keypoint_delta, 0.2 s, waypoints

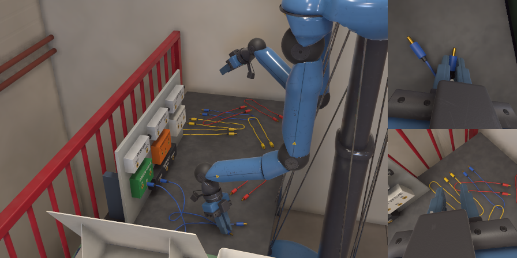R 118 824 1822, -53 67 52, 70 0 71, 28. L 80 1140 1154, 31 90 -29, -69 0 -73, 13. Base. Camera 1157, -2 53 85, 100 3 0

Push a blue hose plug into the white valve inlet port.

R500500500 L500500500509500510491500490 B500500500
